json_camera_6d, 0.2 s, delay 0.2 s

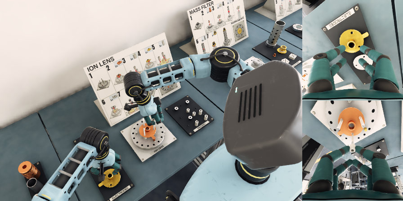R 25 75 921, 38 59 71, 0 -77 63, 8, tips 19 -12 131, 19 12 130, -19 6 128, -19 -6 128. L -165 260 861, 4 63 77, -99 11 -4, 32, tips 18 24 131, 19 -24 131, -19 -24 131, -19 23 131. Base. Camera 892, -4 -63 -77
{"right": {"position": [0.025, 0.075, 0.921], "rotation": [-0.926, 0.239, 0.294, 0.002, -0.773, 0.635], "gripper": 0.008, "thumb": [0.019, -0.012, 0.131], "index": [0.019, 0.012, 0.130], "middle": [-0.019, 0.006, 0.128], "ring": [-0.019, -0.006, 0.128]}, "left": {"position": [-0.165, 0.260, 0.861], "rotation": [0.114, 0.765, -0.633, -0.993, 0.111, -0.045], "gripper": 0.032, "thumb": [0.018, 0.024, 0.131], "index": [0.019, -0.024, 0.131], "middle": [-0.019, -0.024, 0.131], "ring": [-0.019, 0.023, 0.131]}, "base": [0.000, 0.000, 0.000]}

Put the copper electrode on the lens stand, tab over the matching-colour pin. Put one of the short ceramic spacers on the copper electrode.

{"right": {"position": [0.025, 0.080, 0.927], "rotation": [-0.926, 0.239, 0.293, 0.001, -0.772, 0.635], "gripper": 0.000, "thumb": [0.019, -0.003, 0.127], "index": [0.019, -0.002, 0.124], "middle": [-0.019, -0.002, 0.124], "ring": [-0.019, 0.001, 0.124]}, "left": {"position": [-0.165, 0.260, 0.861], "rotation": [0.114, 0.766, -0.633, -0.993, 0.111, -0.044], "gripper": 0.032, "thumb": [0.018, 0.025, 0.131], "index": [0.019, -0.024, 0.131], "middle": [-0.019, -0.024, 0.131], "ring": [-0.019, 0.023, 0.131]}, "base": [0.000, 0.000, 0.000]}
